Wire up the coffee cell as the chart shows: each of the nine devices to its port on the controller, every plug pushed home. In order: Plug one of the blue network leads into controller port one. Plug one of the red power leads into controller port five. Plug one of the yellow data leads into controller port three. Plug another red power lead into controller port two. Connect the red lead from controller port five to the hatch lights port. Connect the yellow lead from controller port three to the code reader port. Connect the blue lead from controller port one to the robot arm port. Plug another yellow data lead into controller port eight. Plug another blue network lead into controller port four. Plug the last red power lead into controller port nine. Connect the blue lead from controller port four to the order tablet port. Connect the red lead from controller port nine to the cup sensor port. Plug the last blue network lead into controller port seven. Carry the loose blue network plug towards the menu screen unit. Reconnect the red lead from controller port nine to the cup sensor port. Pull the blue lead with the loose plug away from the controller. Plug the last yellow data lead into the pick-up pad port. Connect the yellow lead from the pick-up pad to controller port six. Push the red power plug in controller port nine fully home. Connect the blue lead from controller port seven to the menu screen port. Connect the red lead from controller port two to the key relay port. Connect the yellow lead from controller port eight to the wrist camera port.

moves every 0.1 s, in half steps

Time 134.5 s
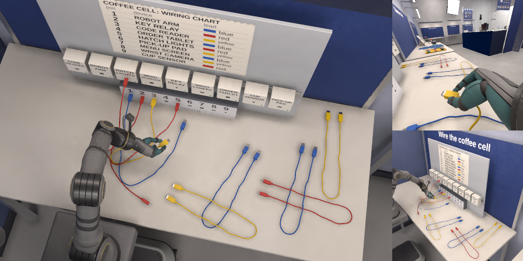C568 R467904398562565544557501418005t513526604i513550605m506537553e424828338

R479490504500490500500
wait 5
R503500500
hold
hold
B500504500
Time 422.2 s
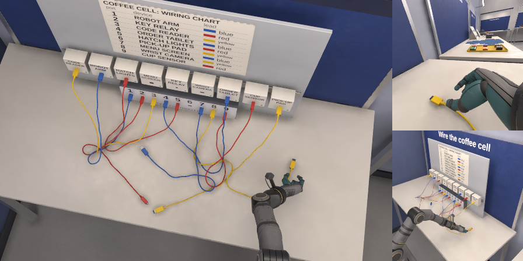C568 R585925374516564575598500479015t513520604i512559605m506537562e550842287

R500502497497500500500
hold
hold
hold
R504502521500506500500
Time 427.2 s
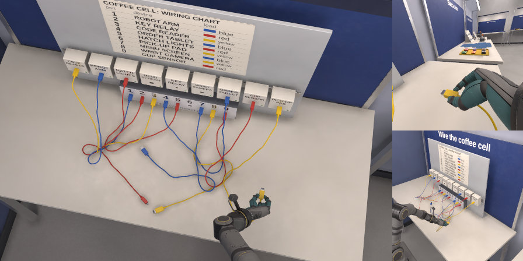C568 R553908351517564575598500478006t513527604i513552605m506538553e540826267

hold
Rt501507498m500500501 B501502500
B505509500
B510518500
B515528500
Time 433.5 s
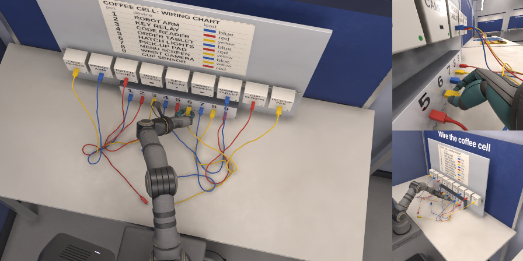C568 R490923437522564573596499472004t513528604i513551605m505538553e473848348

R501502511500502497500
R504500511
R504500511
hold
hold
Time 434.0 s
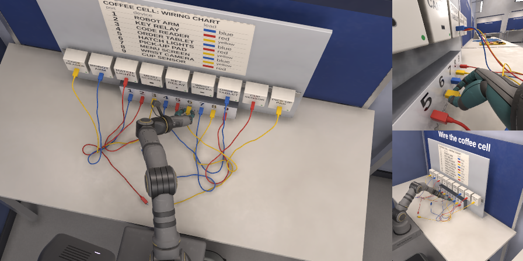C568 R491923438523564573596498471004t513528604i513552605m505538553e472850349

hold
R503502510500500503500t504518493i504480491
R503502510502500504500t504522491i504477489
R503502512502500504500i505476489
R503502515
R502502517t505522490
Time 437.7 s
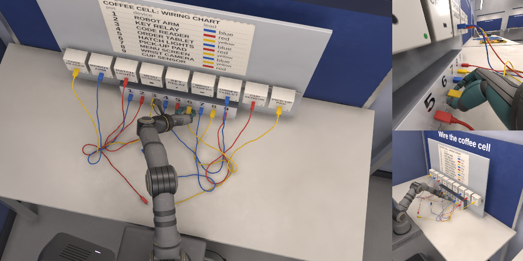C568 R491924440522564574596501471012t514523604i513557605m505538552e473850350

hold
R501500496
R500502487500494500500
R499504479500490500500t499499500m500499503
R498504473498488499500m500499504
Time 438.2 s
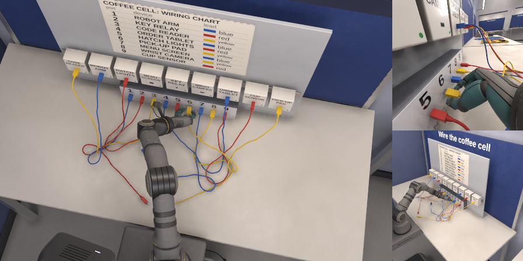C568 R490924437519564574597500475012t514522604i513557605m505537554e473848349

R497504475498488499500m500500505
R498502483t499499500
Ri500501500m500501503
Rm500500502
Rm500500502
Rm500500502
Rm500499503
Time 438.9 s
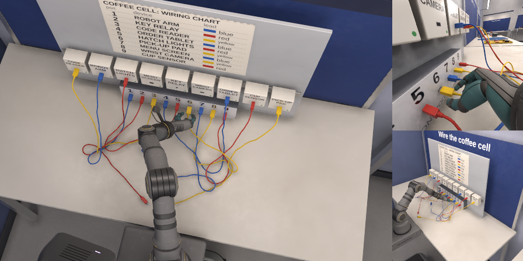C568 R490925435516564575598500479014t513522604i513558605m505537560e473846347

R504498498t500504500i500495500
R506498495
Ri500495500
R505500496t499503500i500495500
Ri500495500
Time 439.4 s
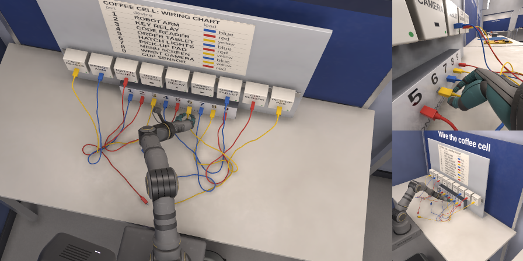C568 R491925434516564575598500479006t513526604i513552606m505536562e473845346

Rt500503500i501495500
Rt500503501i500499500
Rt500501500i500497499
Rt501505498i501492497m500500499
Rt501505498m500500497
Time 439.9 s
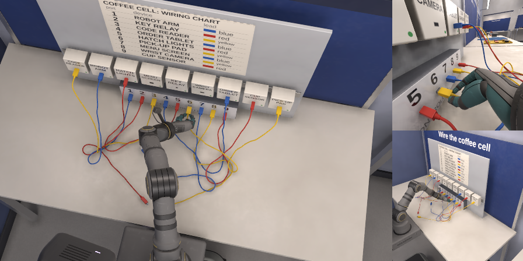C568 R491925434516564575598500479003t512527604i513549605m505536562e473845346

Rt501506498i501492498
Rt501505499m500500497
R502498504t501506498i501494498m500500497
R500494507t501507498i501493497
R498494509t501508498i501492497m500500498
R499494512t501509497i501491496m500500498
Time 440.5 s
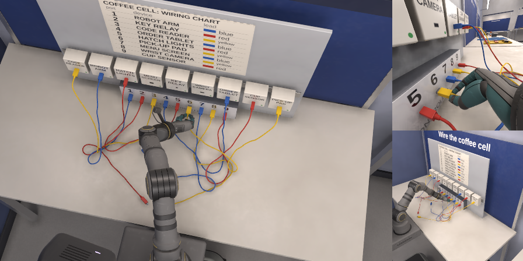C568 R491924434517565575598500478000t512530604i514546604m505536557e473845346

R500496513t502510497i502489496m500500498
R502498514m500500498
R502500517
R504502518
R503502520t502510497i502487495m500501498
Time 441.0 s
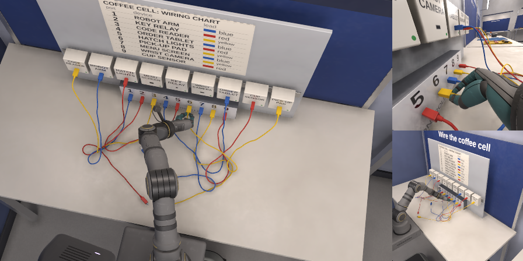C568 R491923435517564575598500478000t512531603i514547605m505536555e473845347

hold
hold
hold
R501500508t502508497i502489496m500500501
R502500504t501500499i500498498m500498503
R500500500t501492501i500508500m500500505
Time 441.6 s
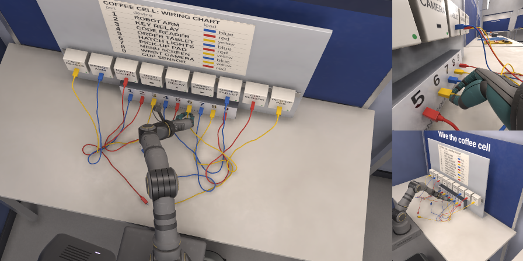C568 R491924435517564575598500478000t512530603i514547604m505536555e473846347

R500500497t500489501i499512500m500500505
R499498492t500488501i499513501
R500500487t500493501i499509501m500500502
R500498487t501498500i500502500m500500502
Ri500499500
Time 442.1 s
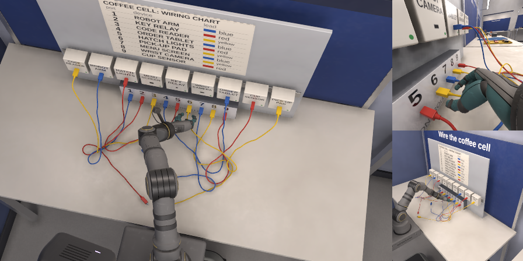C568 R490924433516564575598500479017t513519605i513560605m505537560e473844346

Rt500501500m500500502
Rm500500502
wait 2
R509484489
R518470476
R539464469
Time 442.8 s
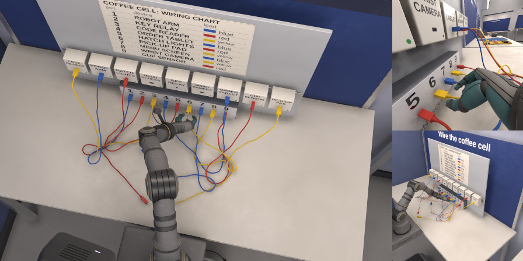C568 R491922432516564575598500479016t513520605i513559605m505537562e474842344

R556470470
R571480474
R578488477
R581492479
R582498482
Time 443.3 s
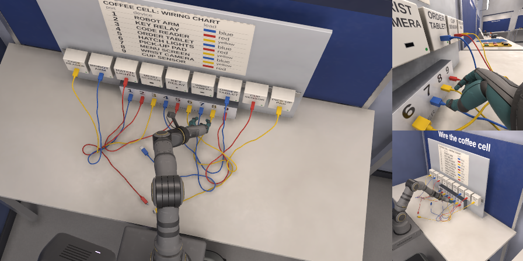C568 R505917426516564575598500479015t513520605i513559605m505537562e478836338

R583504483
R580510488
R570522494
R557532501
R541532506
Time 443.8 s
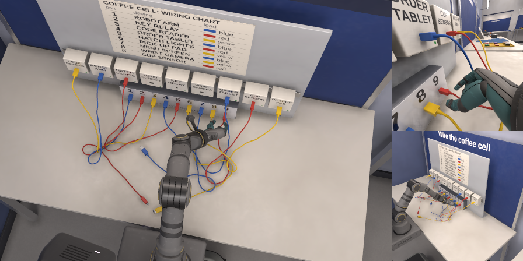C568 R521920424516564575598500479015t513520605i513559605m505537562e483837338

R524526508
R510516507
hold
R502502501
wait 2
Rt500502500i500499500
Rt500506499i500495499m500500499
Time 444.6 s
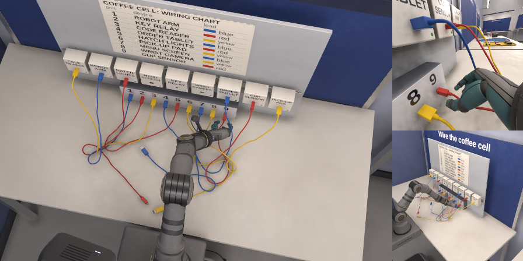C568 R524924425516564575598500479015t513520605i513559605m505537562e485839341

Rt500502500i500498500m500500501
Rt500503500i500498500m500500501
R502500504t501507499i501494499m500500499
R503504510t500499500i500499500m499500500
R505506514m500500501
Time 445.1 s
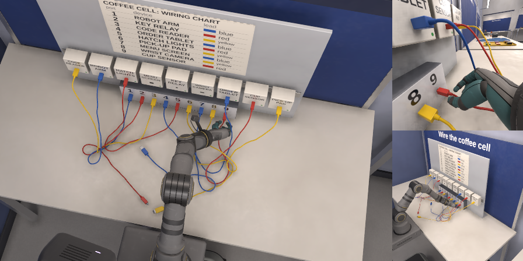C568 R524924426516564575598500479006t513527604i513553605m505537562e485840341

R505504514i499503501m500500501
R504502508
R504502505
hold
R502500501
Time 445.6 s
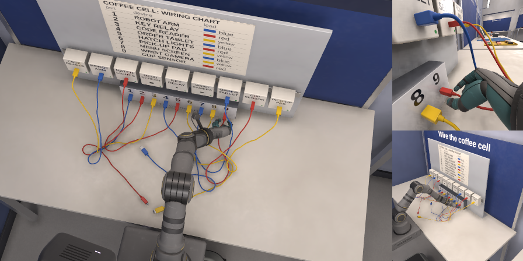C568 R525925428516564575598500479011t513523604i513556606m505536563e485841342

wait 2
R500496500t500505500i501494500
R500494500
Rt500505500i501494500
Rt500504500i500494500
Rt500504500i500494500
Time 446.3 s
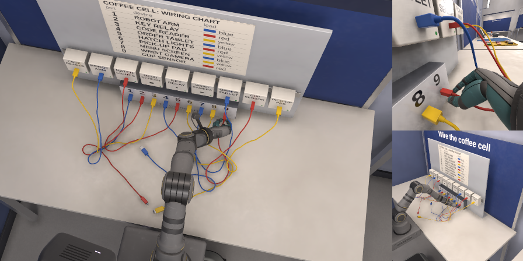C568 R524924428516564575598500479003t513528605i513550606m505536563e485841342

Rt500501500i500497499
Rt501507498i502491497m500500499
Rt501512496i502487495m500500497
Rt501515495i502485494
Rm500500497
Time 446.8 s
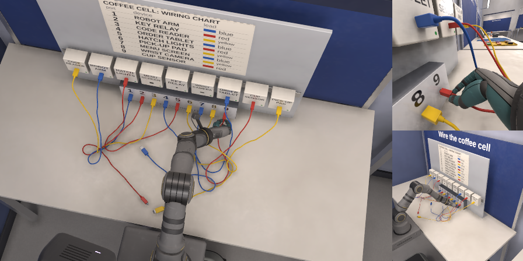C568 R524924428516564575598500479000t512530604i513547605m505537560e485841342

R502498501t502512496i502486495m500500497
R500496503t502512496
R501496506m500500497
R500498507
R500498510
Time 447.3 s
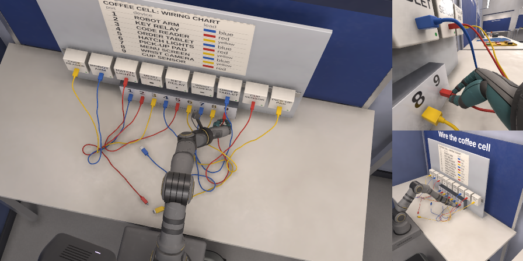C568 R524924428517564575598500478000t511530604i513547606m505537556e485841342

R501500511m500500498
R501500511
R503500512
Rm500501498
hold
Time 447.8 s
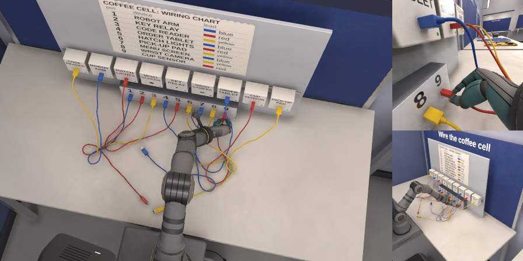C568 R525924429517564575598500479000t510530604i513547606m505537554e485841342

hold
R501500508
hold
hold
R503498510
R503498512
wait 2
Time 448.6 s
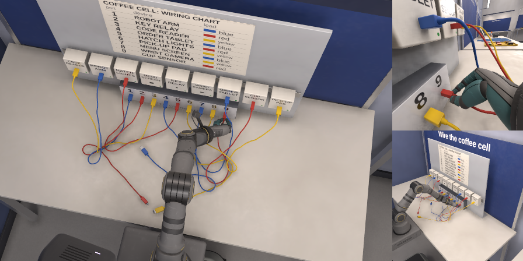C568 R525924429517565575598500479000t509530604i513547606m505538553e485841343

hold
R501500506
R500500503t505509497i502489496m500500501
R498498499t504500499i500500498m500501503
R496498495t504492500i500509499m500499507
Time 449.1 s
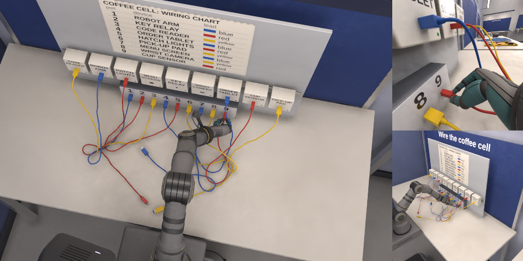C568 R525924429516564575598500479001t510530604i513548606m505538554e485841342

R497498488t503490501i499511500m500499508
R498498483t502490501i499511500
R498500486t501495500i500505500m500499503
Rt500498500i500501500
hold
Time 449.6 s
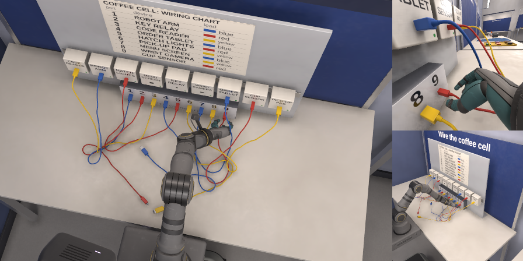C568 R524923427516564575598500479016t513520604i513559605m505536562e485840341

hold
R483480489
R459462481
R422454483
R393460491
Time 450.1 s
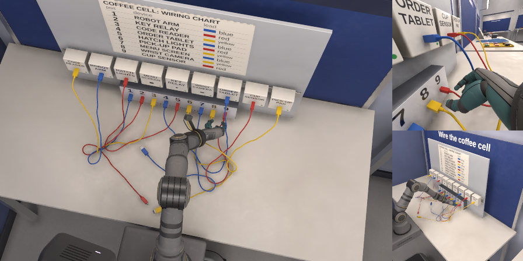C568 R516918424516564575598500479016t513519604i513559605m505536562e482836338

R375468495
R372470490
R382474463
R400478433
R426486403496500502500
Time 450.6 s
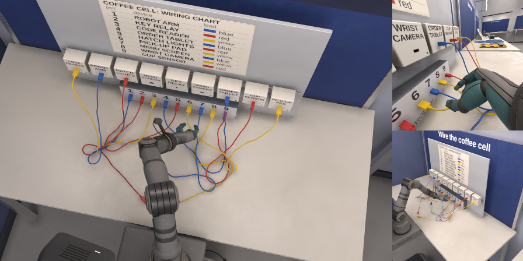C568 R491912417516564575598500479016t513519604i513559605m505536562e474831332

R450492388490500503500
R471494400472500506500
R485494428454500510500
R494494462439500514500
R499494489435500516500
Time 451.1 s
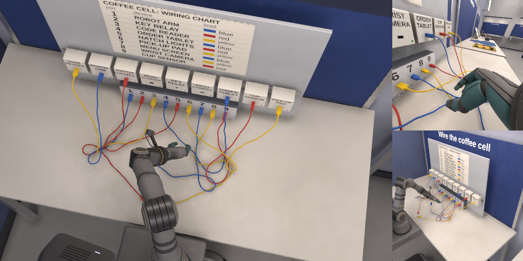C568 R485911399512582555598500479016t513519604i513559605m505536562e474825320

R502496501443500515500
R504498505459500511500
R502498504475500506500
hold
R502500501
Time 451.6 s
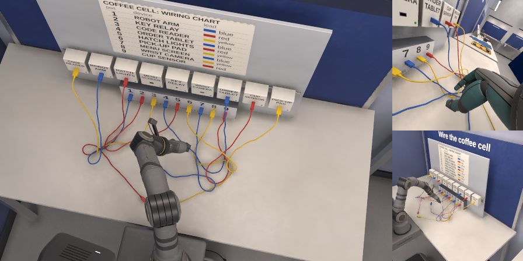C568 R485911399507594534598500479016t513519604i513559605m505536562e476826324

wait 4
R503500500
hold
hold
B500503500
B498511500
B496522500
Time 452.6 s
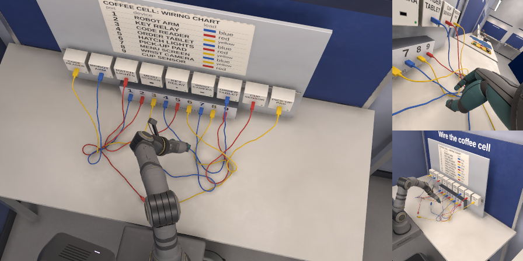C568 R484912399507594534598500479016t513519604i513559605m505536562e474826324

R497498500 B494534501
B492545501
B490553501
B489559500
B489564501
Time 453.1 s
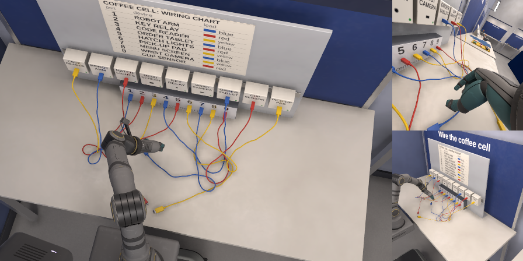C568 R458911400507594534598500479016t513519604i513559605m505536562e449826324

B489566501
B488564501
B489561501
B490556501
B491548500
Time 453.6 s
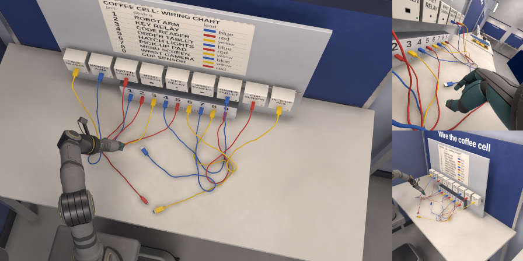C568 R424911401507594534598500480016t513519604i513559605m505536562e415826325

B493538500
B495527500
B497516500
hold
hold
